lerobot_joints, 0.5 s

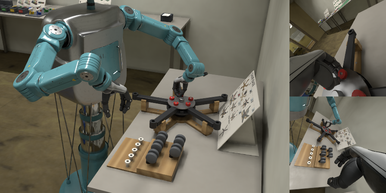R joints 61 57 -31 85 99 -96 -51, 472 -347 368, 0 0 -100, 26 97 0, 46, tips 15 16 125, 23 77 125, 6 77 126. L joints 57 52 -78 86 84 -105 -157, 340 363 108, -1 -2 -100, 98 -21 0, 4, tips 4 -36 120, 23 -60 125, 5 -51 123. Torso joints 387. Base. Camera 1126 -1109 941, -51 73 -46, 81 58 2
{"right_j1.pos": 61.2, "right_j2.pos": 56.5, "right_j3.pos": -31.1, "right_j4.pos": 85.2, "right_j5.pos": 99.5, "right_j6.pos": -96.2, "right_j7.pos": -51.3, "right_grip.pos": 48, "right_thumb_x.pos": 15.3, "right_thumb_y.pos": 16.1, "right_thumb_z.pos": 124.6, "right_index_x.pos": 23.3, "right_index_y.pos": 77.2, "right_index_z.pos": 125.5, "right_middle_x.pos": 6.0, "right_middle_y.pos": 77.3, "right_middle_z.pos": 125.8, "left_j1.pos": 57.0, "left_j2.pos": 52.2, "left_j3.pos": -78.3, "left_j4.pos": 86.5, "left_j5.pos": 83.6, "left_j6.pos": -104.9, "left_j7.pos": -157.5, "left_grip.pos": 4, "left_thumb_x.pos": 3.7, "left_thumb_y.pos": -36.5, "left_thumb_z.pos": 120.1, "left_index_x.pos": 23.2, "left_index_y.pos": -60.1, "left_index_z.pos": 125.4, "left_middle_x.pos": 5.3, "left_middle_y.pos": -51.3, "left_middle_z.pos": 122.9, "t1.pos": 387.0, "forward.pos": 0.0, "left.pos": 0.0, "turn_left.pos": 0.0}

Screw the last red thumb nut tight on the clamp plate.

{"right_j1.pos": 61.5, "right_j2.pos": 56.3, "right_j3.pos": -31.3, "right_j4.pos": 85.2, "right_j5.pos": 99.3, "right_j6.pos": -96.3, "right_j7.pos": -51.0, "right_grip.pos": 48, "right_thumb_x.pos": 15.4, "right_thumb_y.pos": 16.2, "right_thumb_z.pos": 124.6, "right_index_x.pos": 23.2, "right_index_y.pos": 77.3, "right_index_z.pos": 125.4, "right_middle_x.pos": 6.0, "right_middle_y.pos": 77.3, "right_middle_z.pos": 125.7, "left_j1.pos": 57.5, "left_j2.pos": 52.2, "left_j3.pos": -78.5, "left_j4.pos": 86.1, "left_j5.pos": 82.8, "left_j6.pos": -105.6, "left_j7.pos": -157.9, "left_grip.pos": 0, "left_thumb_x.pos": 5.0, "left_thumb_y.pos": -36.2, "left_thumb_z.pos": 120.1, "left_index_x.pos": 23.5, "left_index_y.pos": -59.9, "left_index_z.pos": 125.0, "left_middle_x.pos": 5.9, "left_middle_y.pos": -51.3, "left_middle_z.pos": 122.8, "t1.pos": 386.9, "forward.pos": 0.2, "left.pos": 0.1, "turn_left.pos": 0.0}
